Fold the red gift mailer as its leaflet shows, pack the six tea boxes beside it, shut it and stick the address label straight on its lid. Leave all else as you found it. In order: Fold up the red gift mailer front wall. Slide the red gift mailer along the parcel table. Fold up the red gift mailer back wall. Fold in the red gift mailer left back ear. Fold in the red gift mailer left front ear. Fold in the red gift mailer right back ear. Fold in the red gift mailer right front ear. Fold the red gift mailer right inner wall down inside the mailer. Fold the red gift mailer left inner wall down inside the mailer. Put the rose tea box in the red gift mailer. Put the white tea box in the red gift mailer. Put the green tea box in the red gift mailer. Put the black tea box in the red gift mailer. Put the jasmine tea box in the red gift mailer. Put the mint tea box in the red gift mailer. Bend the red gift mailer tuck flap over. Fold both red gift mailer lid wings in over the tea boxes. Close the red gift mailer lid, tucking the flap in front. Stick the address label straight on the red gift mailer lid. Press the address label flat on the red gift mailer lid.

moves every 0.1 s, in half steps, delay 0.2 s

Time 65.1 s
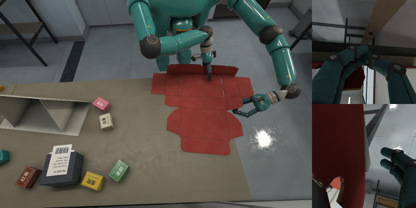C559 R570672399525591467506533594062t500459645i512537647m488538647e491608382 L595677342417554488515500401000t500503643i512499645m488500645e637625420

Rt500505501 L466500503497500510500
L477498500492504506500
L490492497487508503500
Rt500505500 L497488497484510500500
Rt500505500 L496488499482512499500
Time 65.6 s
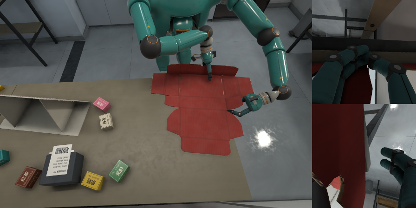C559 R570671399524591466506533594061t500459646i512537647m488538647e491608382 L587676343412547487513496401000t500504643i512499645m488500645e637628422

R500514500506498502500 L497486497482512499500
Rt500505500 L495486497482510499500
Rt500505500 L494486498480510499500
L496486499480512499500
Rt500506500 L496484499478516498500
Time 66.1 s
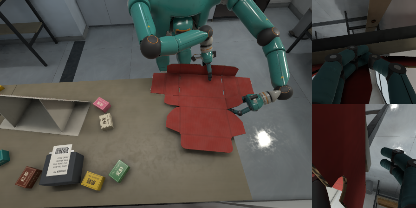C559 R569671399524591466506534594061t500460645i512537647m488538647e491608382 L586673342412545488503479402000t500504643i512499645m488500645e637628421

L494482500472518497500
L494482500470520496500
L496482501470520496500
L497482503474520497500
Rt500507501 L499484504476518496500
